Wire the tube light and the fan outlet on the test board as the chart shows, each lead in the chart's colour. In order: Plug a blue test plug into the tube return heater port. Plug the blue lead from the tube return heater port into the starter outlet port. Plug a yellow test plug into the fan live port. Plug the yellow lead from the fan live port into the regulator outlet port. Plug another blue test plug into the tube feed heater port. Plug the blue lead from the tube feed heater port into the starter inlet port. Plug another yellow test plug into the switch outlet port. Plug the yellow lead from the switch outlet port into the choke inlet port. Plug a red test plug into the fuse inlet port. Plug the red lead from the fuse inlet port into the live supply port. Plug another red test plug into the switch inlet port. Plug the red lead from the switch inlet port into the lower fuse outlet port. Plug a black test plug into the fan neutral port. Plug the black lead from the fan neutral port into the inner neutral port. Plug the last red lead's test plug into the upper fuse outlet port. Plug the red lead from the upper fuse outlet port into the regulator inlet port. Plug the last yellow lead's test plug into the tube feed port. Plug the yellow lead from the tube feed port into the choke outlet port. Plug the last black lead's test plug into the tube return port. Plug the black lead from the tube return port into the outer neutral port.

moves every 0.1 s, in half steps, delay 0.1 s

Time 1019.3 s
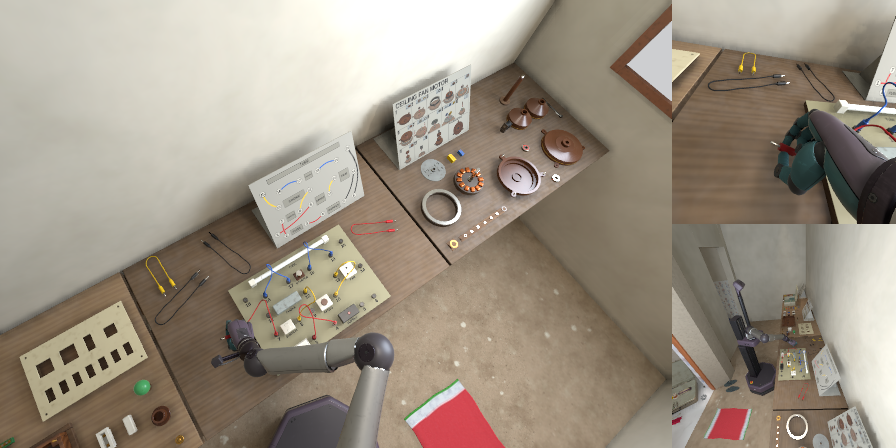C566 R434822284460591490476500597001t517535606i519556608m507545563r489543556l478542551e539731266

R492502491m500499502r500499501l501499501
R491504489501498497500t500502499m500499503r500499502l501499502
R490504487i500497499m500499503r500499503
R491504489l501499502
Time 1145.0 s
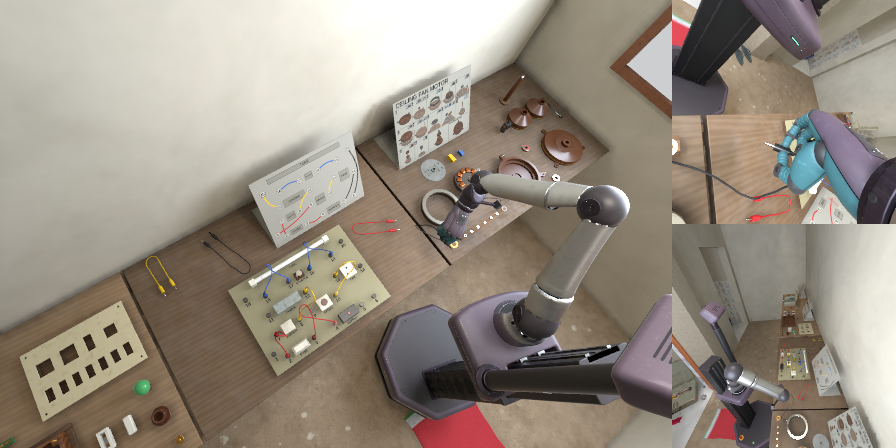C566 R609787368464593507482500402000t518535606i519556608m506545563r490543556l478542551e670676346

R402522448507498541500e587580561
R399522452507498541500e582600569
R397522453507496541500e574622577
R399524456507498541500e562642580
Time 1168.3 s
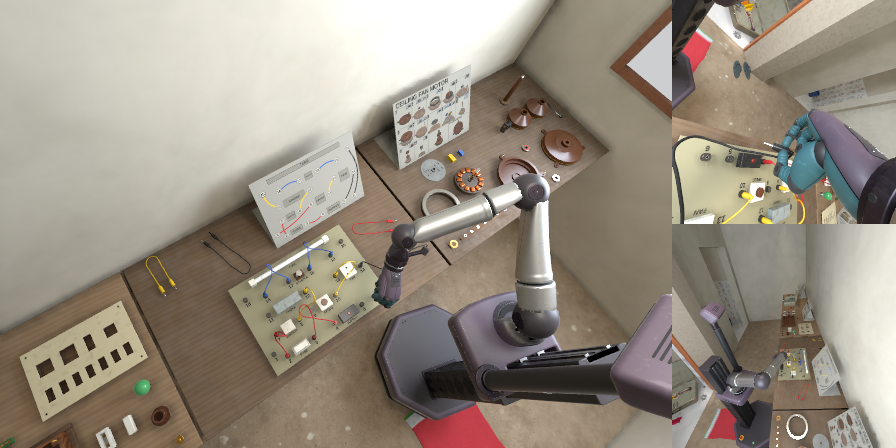C566 R552783313455589491519500402000t518536606i519556608m507545562r490543556l478542551e646707371

R494548496490502543500t502511494i503489493
R495548498492502543500t501507497i501493496r500500499l500500499
R495552498493502544500t501505498i501494497
R494556501493502544500
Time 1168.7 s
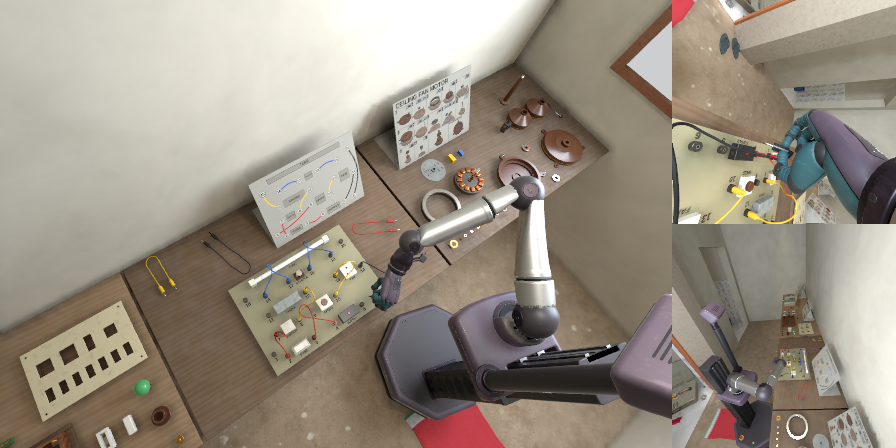C566 R550791312435575487518499402000t519535606i519556608m507545562r490543556l478542551e653723377

R492564501493502544500t501506497
R488572503492502543500
R486576502494500537500
R486574502496500530500
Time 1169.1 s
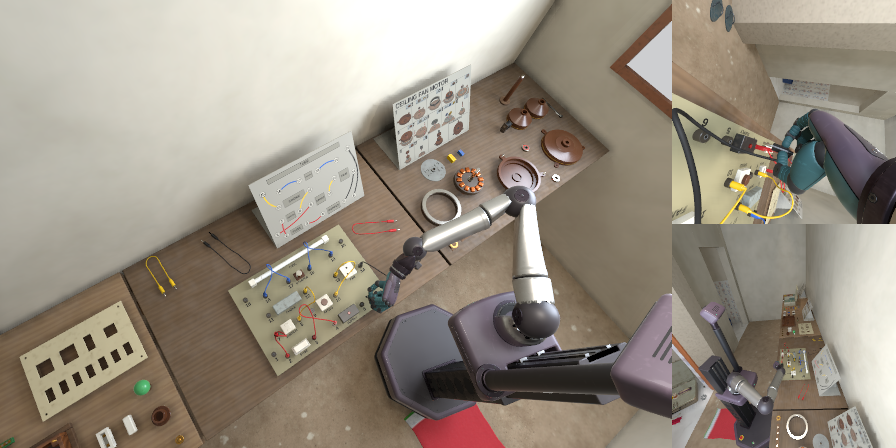C566 R547801313418556485518500402000t519535606i519556608m507545562r490543555l478542550e661748380

R490562502496500521500
R494548501497500514500
R498528501
R502514499
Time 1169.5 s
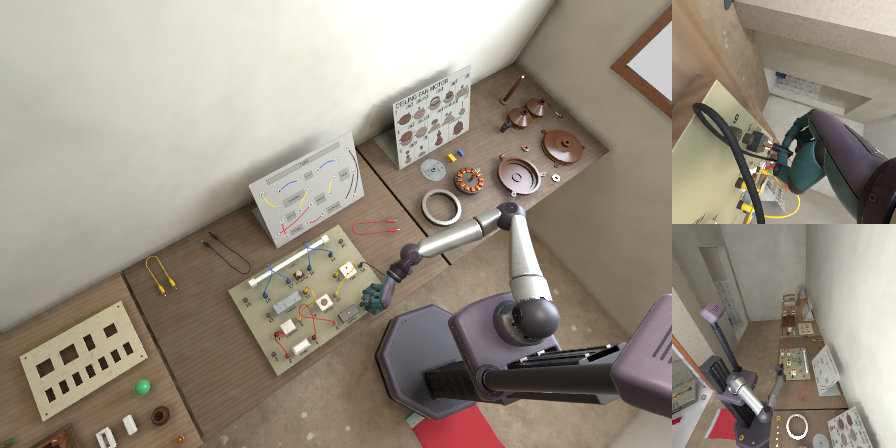C566 R545811313412545484518500402000t519535606i519556608m507545562r490543555l478542550e664764377

hold
hold
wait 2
R502500499
R503502501
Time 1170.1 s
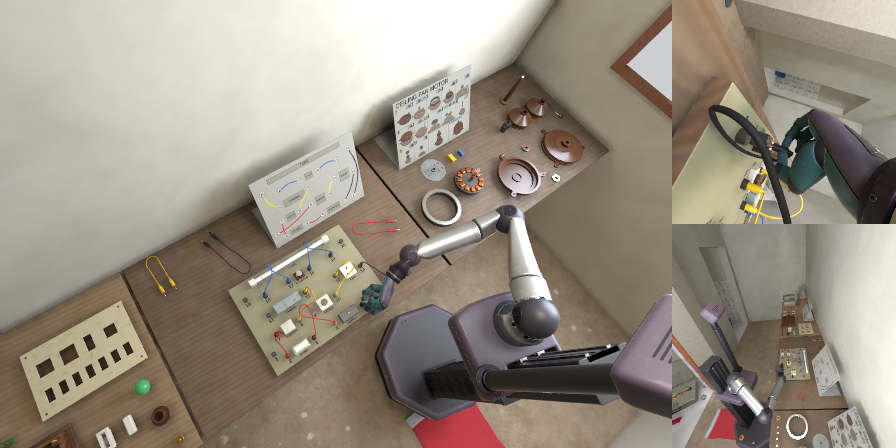C566 R545812313412545484518500402000t519535606i519556608m507545562r490543555l478542550e664764377

R503506501
R503506501
R504506498
R504506498e507516495
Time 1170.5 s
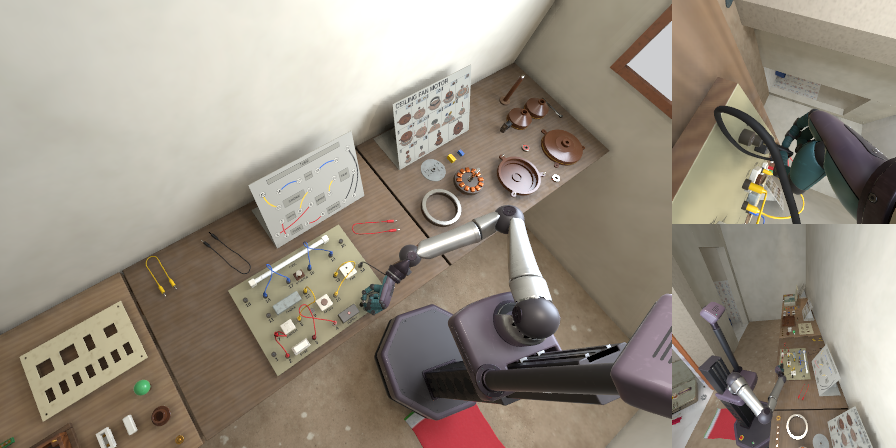C566 R545814314412545484518500402000t519535606i519556608m507545562r490543555l478542550e664765377

R502506499
R502506499e508524492
R502506499
R501506497
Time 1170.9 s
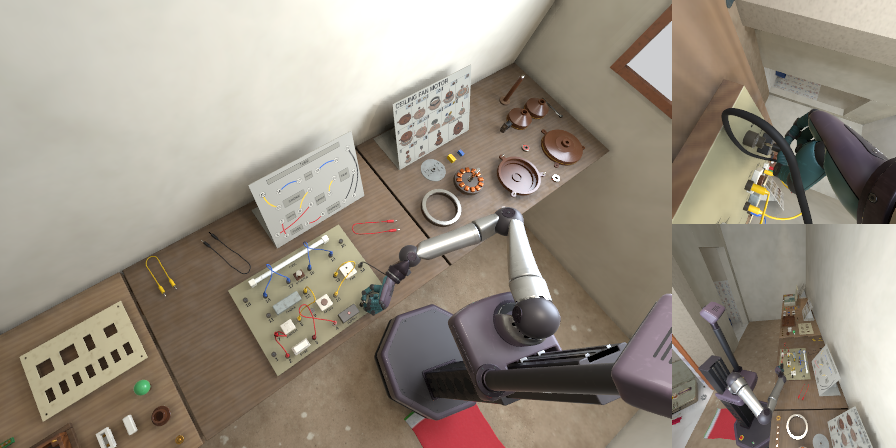C566 R545815314412545484518500402000t519535606i519556608m507545562r490543555l478542550e665768376

R502506499
R503508497
R504506498
Rt501508496i502493496
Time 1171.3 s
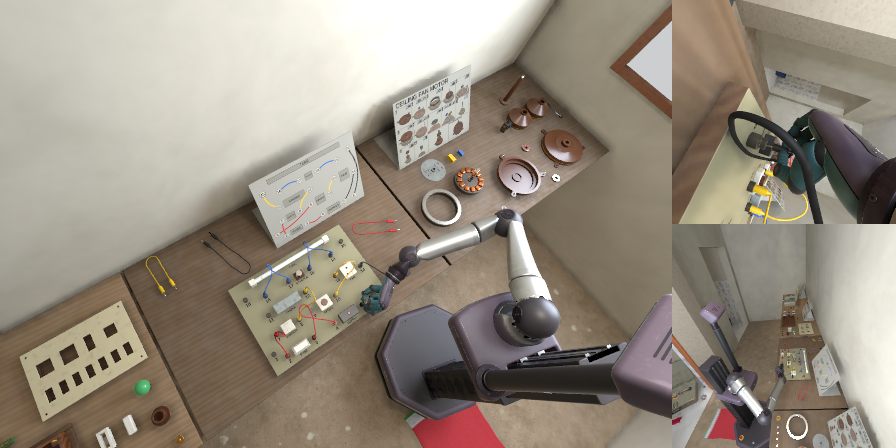C566 R545816313412545484518500402000t518535606i519556608m507545562r490543555l478542550e665769376

Rt501509495i502492495l500500501
Rt501510494i502491494
Rt501512494i502488493
Rt501514493i502487492
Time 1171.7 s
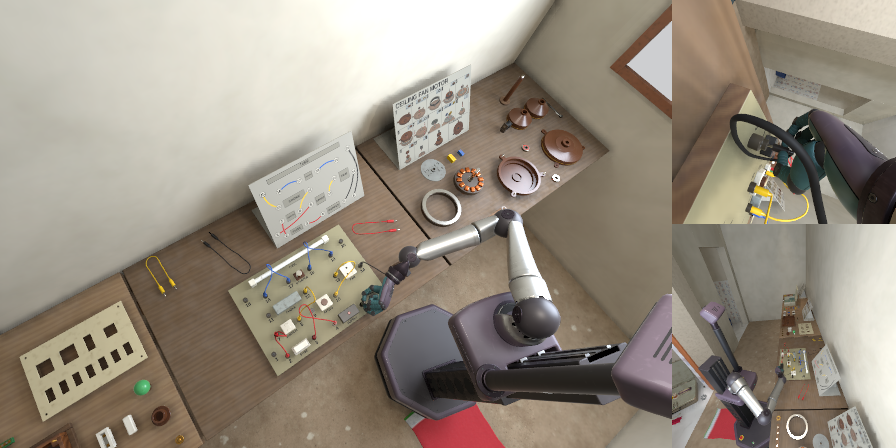C566 R545816314412545484518500402000t518535606i519556608m507545562r490543555l478542551e665769375

Rt501512493i502488493l501500500
Rt501511494i502489494
Rt500508496i501491495
Rt501511494i500488493
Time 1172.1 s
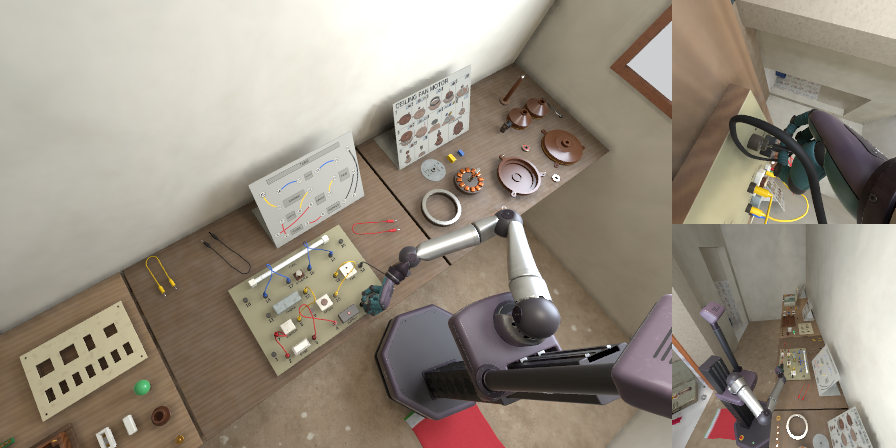C566 R545816313412545484518500402000t518535606i521556609m507545562r490543555l478542551e665769375

Rt501513493i500487491
R501500497t501509496i502491495
R501502497
R502504499
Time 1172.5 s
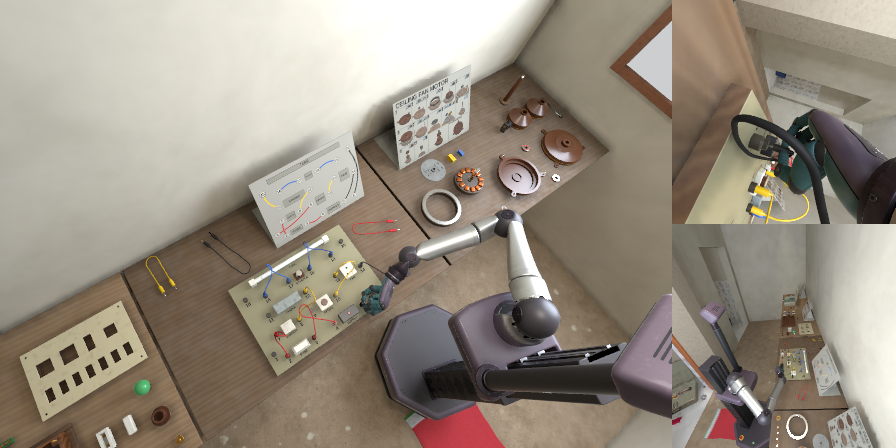C566 R545816313412545484518500402000t517535606i519556608m507545562r490543555l478542551e665770375

R503506501
R502506499t502511494i502489493
R502506499t502513493i502487492
R502506499t503515492i503485491
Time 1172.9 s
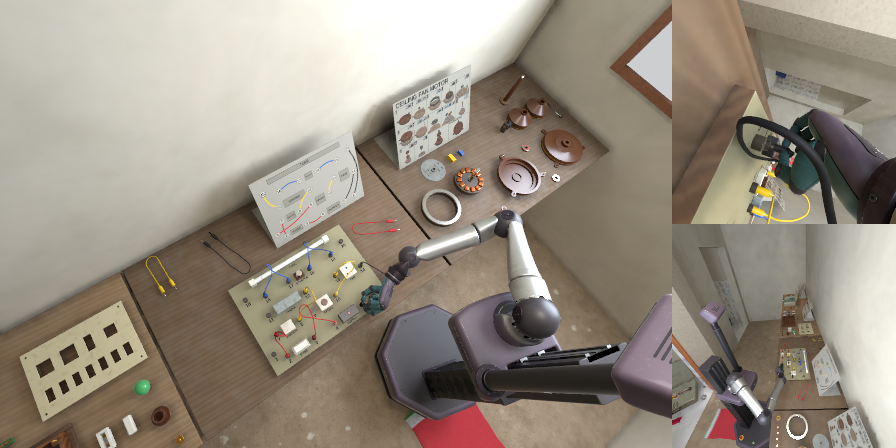C566 R545817313412544484518500402000t517535606i519556608m507545562r490543555l478542551e665770375

R502508499t503517490i503484489
R503510501t503519489i502482487
R502510499t504519488i504481486
Ri504481487
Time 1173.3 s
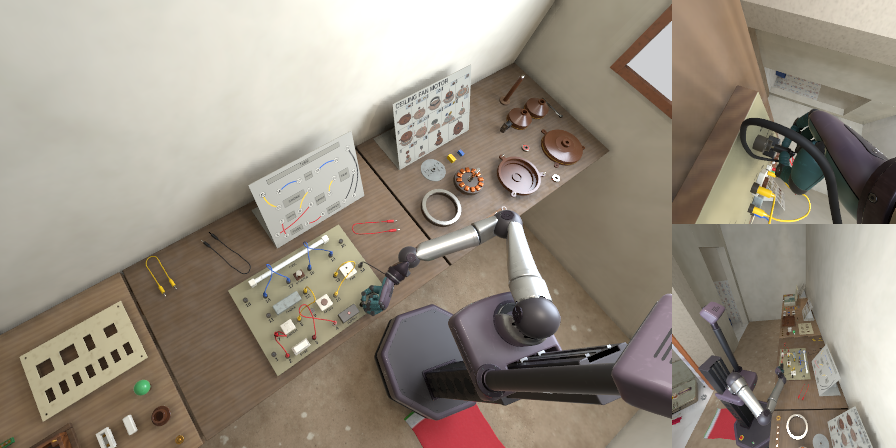C566 R546818314412544484518500402000t516536606i519556609m507545562r490543555l478542551e666771375

R502510499
R502510499
R502512499
R502514499
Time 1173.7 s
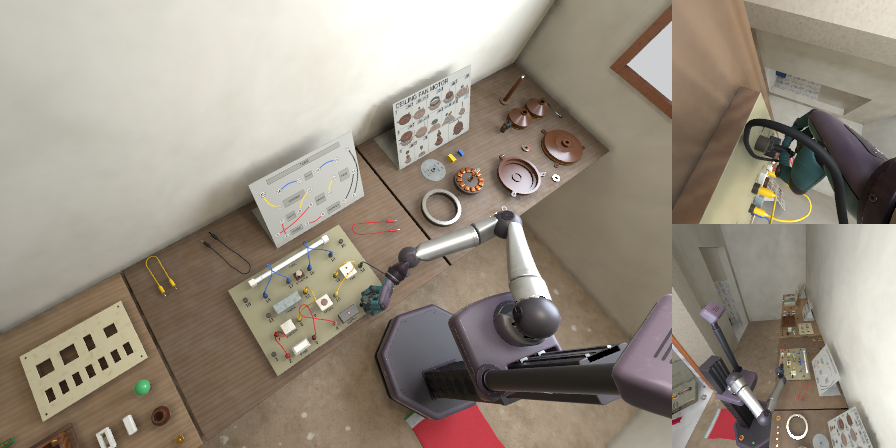C566 R545818314412544484518500402000t516536606i518556609m507545562r490543555l478542551e666771375

R502514499
R501512497
hold
hold
hold
